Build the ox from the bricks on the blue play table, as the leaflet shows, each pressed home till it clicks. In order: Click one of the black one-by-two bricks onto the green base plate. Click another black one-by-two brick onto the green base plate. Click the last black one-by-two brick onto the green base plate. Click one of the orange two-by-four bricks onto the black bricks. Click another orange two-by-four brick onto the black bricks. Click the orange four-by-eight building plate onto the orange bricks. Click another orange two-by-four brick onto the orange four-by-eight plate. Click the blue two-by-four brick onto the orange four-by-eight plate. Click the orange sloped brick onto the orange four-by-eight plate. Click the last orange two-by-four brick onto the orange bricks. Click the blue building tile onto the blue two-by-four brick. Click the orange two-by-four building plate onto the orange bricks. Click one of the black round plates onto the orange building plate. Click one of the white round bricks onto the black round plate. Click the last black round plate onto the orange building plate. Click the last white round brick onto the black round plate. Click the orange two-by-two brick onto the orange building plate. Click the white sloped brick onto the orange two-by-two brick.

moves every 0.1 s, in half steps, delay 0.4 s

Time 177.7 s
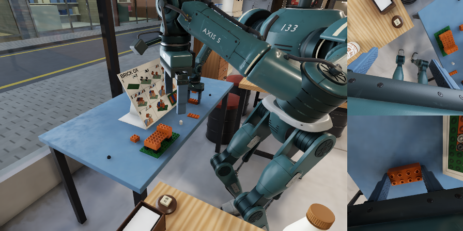C530 R534642539503600499415503552063e574533568 L499560368500600500478500598110e557537329

R468456443
R461472427
R461478421
R463480417500498500500
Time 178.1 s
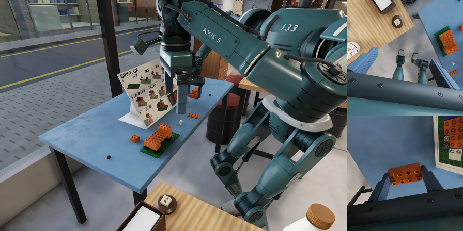C530 R533630537502600499415502552063e581530569 L499560368500600500478500598110e557537329

R463480417
R460482417
R460482417
R459482418e422516465
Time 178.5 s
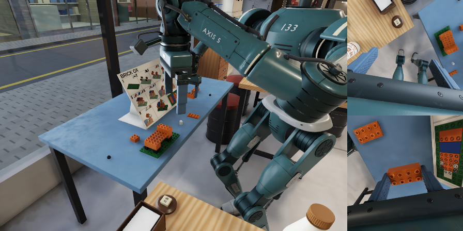C530 R526625523502600500415502552062e573533568 L499560368500600500478500598110e557537329

R457482419
R458484421
R460484420
R460486417
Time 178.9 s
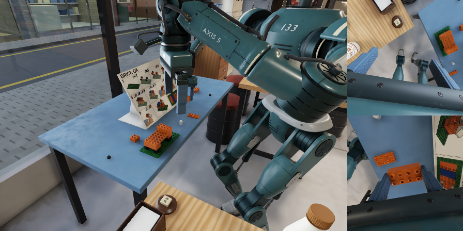C530 R517620503502600500414502551062e554539561 L499560368500600500478500598110e557537329

R462492416e429510439
R466496415
R466496415
R465496413
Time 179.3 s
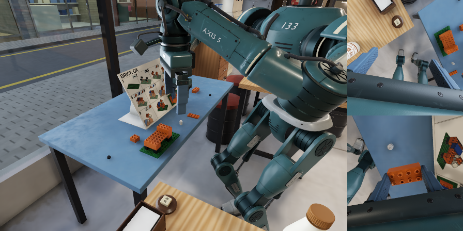C530 R508617486502600500414502551062e539543550 L499560368500600500478500598110e558537329

R463498414
R462500413
R461500414
R462500416
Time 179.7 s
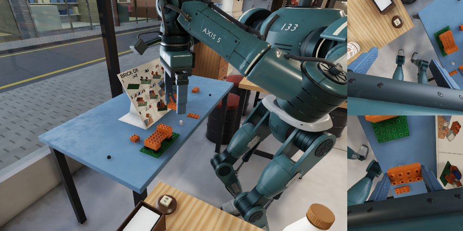C530 R502616470502600500414502551062e528545540 L499560368500600500478500598110e557537329

R462500416
R464506419
R468516426
R480536455
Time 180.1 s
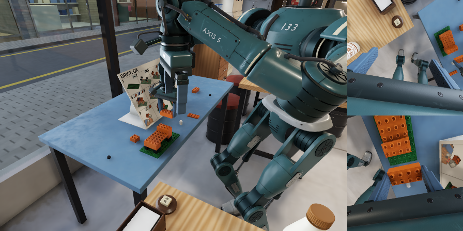C530 R493616450503600500414502551062e517548518 L499560368500600500478500598110e557537329

R491550482
R500546500498500501500
R502530503
hold
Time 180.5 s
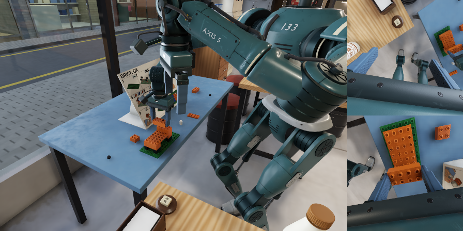C530 R486620435503600500414502551062e513551502 L499560368500600500478500598110e557537329

R501504502
R500500500
hold
hold
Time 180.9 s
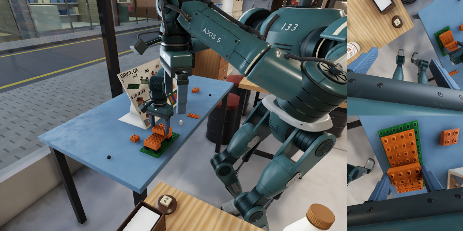C530 R486627435502600499414502551062e514554502 L499560368500600500478500598110e557537329

R501500502499500498500
R502500503
R502502506
hold
R500504503
R498506501
hold
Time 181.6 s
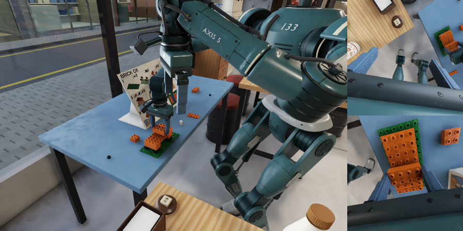C530 R487627436503600499414503551062e514555502 L499560368500600500478500598110e558537329

R500504500
hold
R500504500
hold
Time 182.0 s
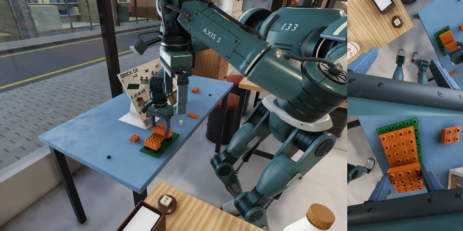C530 R486628436503600499414503551062e514555503 L499560368500600500478500598110e558537329

hold
hold
hold
R500502500
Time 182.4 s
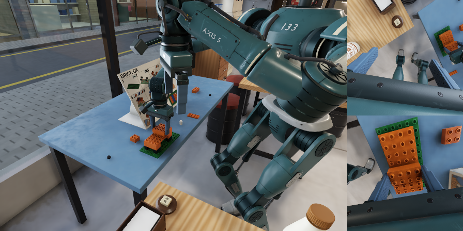C530 R486628436503600499414503551062e514555502 L499560368500600500478500598110e558537329

hold
hold
R501500502
hold
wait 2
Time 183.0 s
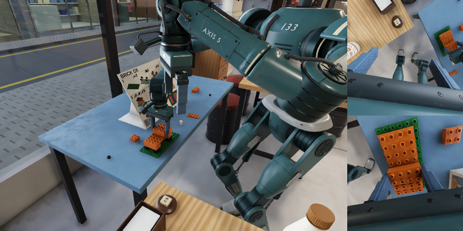C530 R486629436503600499414503551062e514555502 L499560368500600500478500598110e557537329

hold
R498502501
R500504500
hold
R502506499
R500508497
R500510497
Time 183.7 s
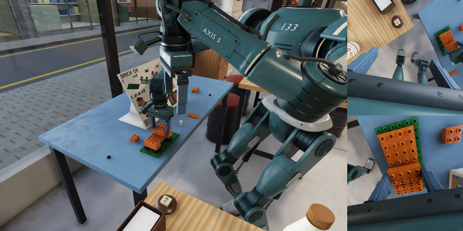C530 R487629436503600499414503551062e515555503 L499560368500600500478500598110e558537329

R500514500
R500516500
R500518500
R500520500
R500524500
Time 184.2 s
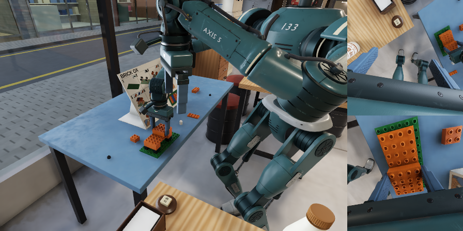C530 R486629436502600499414503551062e514556502 L500560368499600500478500598110e557537329

R500526500
R502528499
R502532499
R502528499
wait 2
R500526500
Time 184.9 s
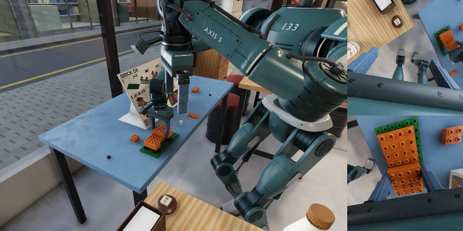C530 R486630436502600499414503551062e515556502 L500560368499600500478500598110e558537329

R500522500
R500520500
R500516500
R500514500
R500510500
R500506500
R500502500
R500500500
R500498500
R500496500
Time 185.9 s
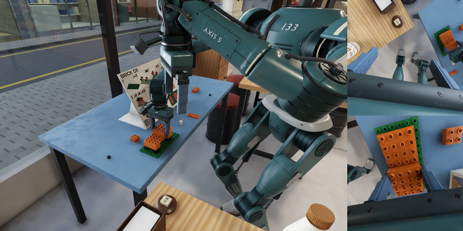C530 R486630436502600499414503551062e515556502 L500560368499600500478500598110e558537329

hold
hold
hold
R500504500
R500506500500500500515
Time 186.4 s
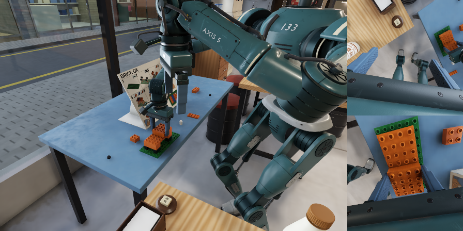C530 R486630436503600499414503551062e515556502 L499560368500600500478500598110e557537329

hold
hold
hold
hold
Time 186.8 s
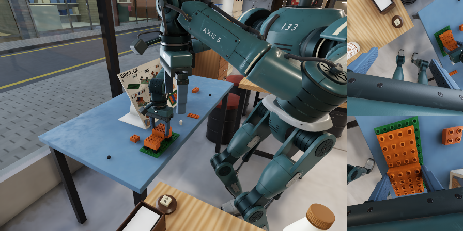C530 R486630436503600499414503551066e515556502 L499560368500600500478500598110e557537329

hold
R501486502e497486505
R501470504
R503448513500502500500
R508438527500504500500
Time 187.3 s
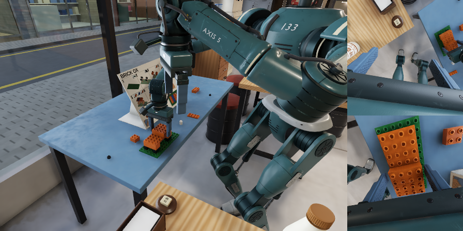C530 R486630436503600499414503551077e515556502 L499560368500600500478500598110e557537329

R519450554501506502500
R530474578500508500500
R533490591500510500500
R533498591500510500500
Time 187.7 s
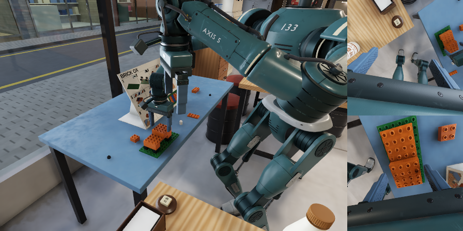C530 R487621439502600499415503552077e514550507 L499560368500600500478500598110e557537329

R534502593502510499500
R535502594500510497500
R536502591502512499500
R537502590500512500500
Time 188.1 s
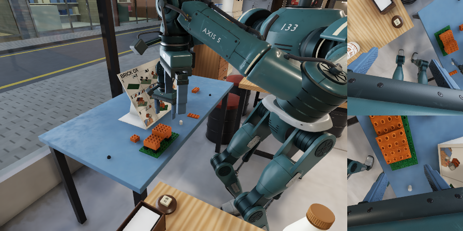C530 R493617454501600498418502557077e518548521 L499560368500600500478500598110e557537329

R539504589500512500500
R540504590502514499504
R542504589502518499500
R545504590499520498500
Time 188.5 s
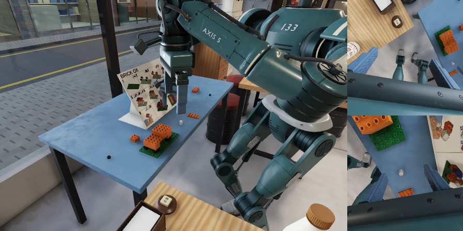C530 R500617473501600499423502563077e527546538 L499560368500600500478500598110e557537329

R546504588499520498500
R542502586502518499500
R541502585502518499500
R542504586500520500500
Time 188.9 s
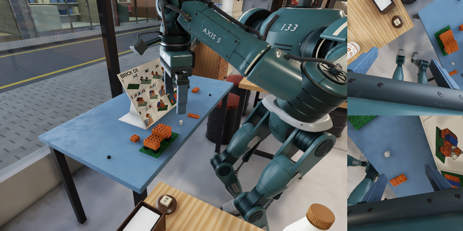C530 R510618495502600498432502573081e546542556 L499560368500600500478500598110e557537329

R543504591500520500503
R543502591500520500500
R543504591500520500500
R542504589500520500496e581476510
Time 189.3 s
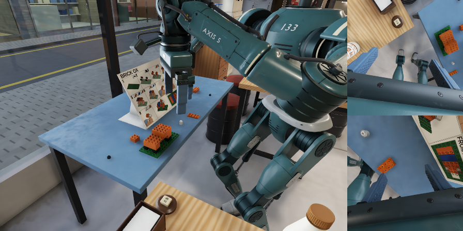C530 R518618511502600498441503581081e559538563 L499560368500600500478500598110e557537329

R542504589502520499500
R542502589500520500500
R543504591502520499500
R537504590500520500500
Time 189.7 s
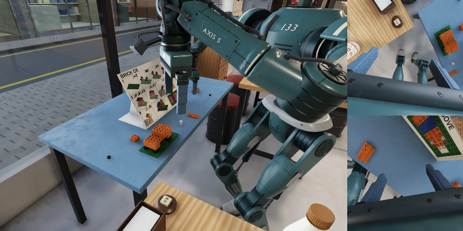C530 R528619532501600498455503589084e582529569 L499560368500600500478500598110e558537329

R527504590500520500500
R517504593500520500500e529496495
R500508594502520499504
R480510594502520499500
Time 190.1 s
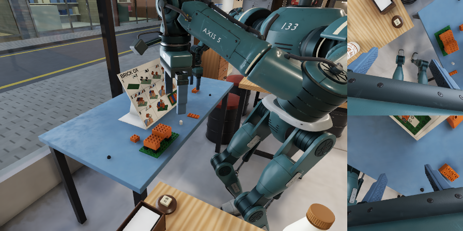C530 R537620551501600498469503595080e596524568 L499560368500600500478500598110e558537329

R466510593500520500497
R463510590500520500500e462526507
R461510589500520500500
R458512589501518502500
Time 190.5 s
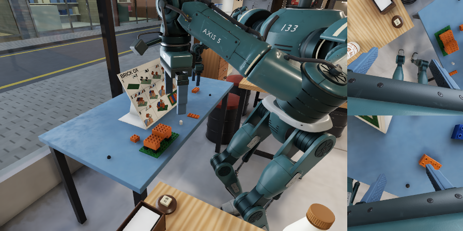C530 R537621571501600498483503599084e597525568 L499560368500600500478500598110e557537329

R461516589503518500500
R462520585502518499500
R472532568502516499500
R480540546501510502500
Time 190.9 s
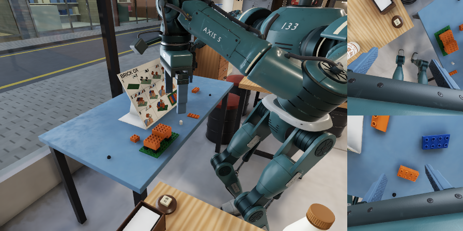C530 R530623587501600496496504600081e591529569 L499560368500600500478500598110e558537329

R490536526501506502500
R494528515
R498518507
hold
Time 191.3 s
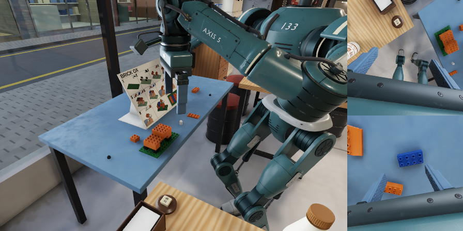C530 R523629603501600497508503600081e575534568 L499560368500600500478500598110e558537329

hold
hold
R500504500502500499503
R498512501502500499495
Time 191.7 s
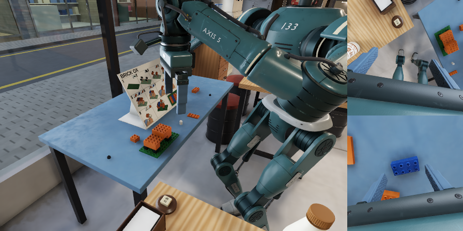C530 R522634606500600497510503599081e566537566 L499560368500600500478500598110e558537329

R500522503
R501530502503498500500
R501532502
R500528500
R500520500e491518495
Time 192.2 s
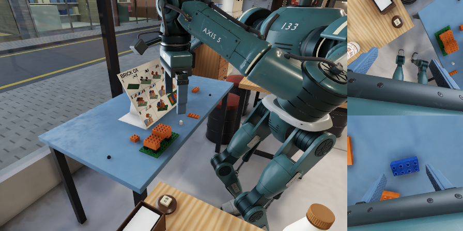C530 R522635606501600498510502599083e565537565 L499560368500600500478500598110e558537329

R500514500
hold
hold
hold
